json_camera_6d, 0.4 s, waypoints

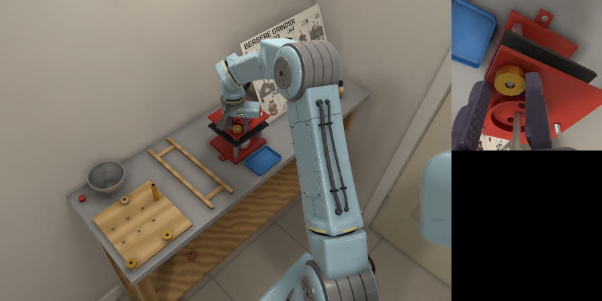R 19 -75 1083, 0 67 74, -99 -9 8, 35. Base. Camera 1705, 0 -67 -74
{"arm": {"position": [0.019, -0.075, 1.083], "rotation": [-0.119, 0.739, -0.663, -0.993, -0.089, 0.079], "gripper": 0.035}, "base": [0.000, 0.000, 0.000]}

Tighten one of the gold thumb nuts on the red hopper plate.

{"arm": {"position": [0.020, -0.074, 1.082], "rotation": [-0.002, 0.745, -0.667, -1.000, -0.002, 0.001], "gripper": 0.000}, "base": [0.000, 0.000, 0.000]}
